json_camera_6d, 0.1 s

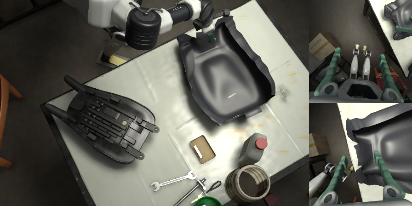R 234 -326 1583, 23 4 97, 41 90 -13, 90. L 162 -701 1438, 0 31 95, -28 91 -30, 124. Camera 1541, 0 -31 -95
{"right": {"position": [0.234, -0.326, 1.583], "rotation": [0.886, -0.425, -0.187, 0.406, 0.904, -0.132], "gripper": 0.090}, "left": {"position": [0.162, -0.701, 1.438], "rotation": [0.961, 0.261, -0.089, -0.276, 0.913, -0.299], "gripper": 0.124}}

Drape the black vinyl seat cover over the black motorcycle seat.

{"right": {"position": [0.236, -0.322, 1.600], "rotation": [0.886, -0.425, -0.187, 0.406, 0.904, -0.132], "gripper": 0.090}, "left": {"position": [0.162, -0.701, 1.438], "rotation": [0.961, 0.261, -0.090, -0.276, 0.913, -0.300], "gripper": 0.124}}
